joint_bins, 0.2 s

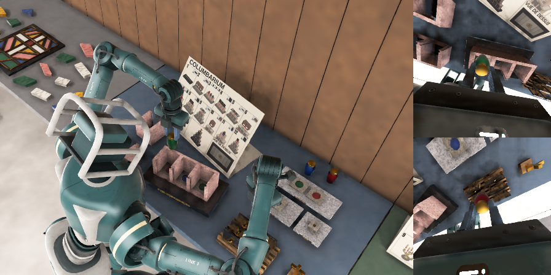R joints 132 60 -105 101 -65 107 -137, 403 -311 207, -1 0 -100, -2 -100 0, 28. L joints 133 32 -97 111 -51 93 -78, 331 91 209, 0 1 -100, 42 -91 -1, 28. Torso joints 254. Base. Camera -144 -752 1308, 39 53 -75, 83 -56 4

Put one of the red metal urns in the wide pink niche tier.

128 128 128 128 128 128 128 50 125 104 127 110 128 122 131 50 129 128 128 128
